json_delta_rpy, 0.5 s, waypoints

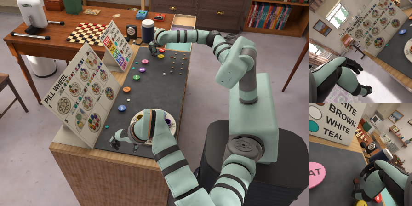R 610 -535 15, -1 -2 -100, 62 -79 2, 12, tips 14 22 90, 15 57 92, 5 36 63. L 510 299 210, 0 0 -100, -100 7 0, 45, tips 13 -11 105, 18 -69 106, 3 -68 105. Camera 325 713 881, 15 -68 -72, -98 -22 1

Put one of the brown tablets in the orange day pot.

{"right": {"position": {"x": -0.1, "y": 0.1, "z": -12.4}, "thumb": {"thumb_x": 0.0, "thumb_y": -0.5, "thumb_z": -0.1}, "index": {"index_x": 0.0, "index_y": 0.1, "index_z": 0.1}, "middle": {"middle_x": 0.0, "middle_y": 0.0, "middle_z": 0.1}}, "left": {"position": {"x": 0.0, "y": 0.0, "z": -0.1}, "grip": 0.57, "thumb": {"thumb_x": 0.2, "thumb_y": 0.6, "thumb_z": 0.0}, "index": {"index_x": 0.0, "index_y": -0.2, "index_z": 0.0}, "middle": {"middle_x": 0.0, "middle_y": -0.3, "middle_z": 0.8}}}
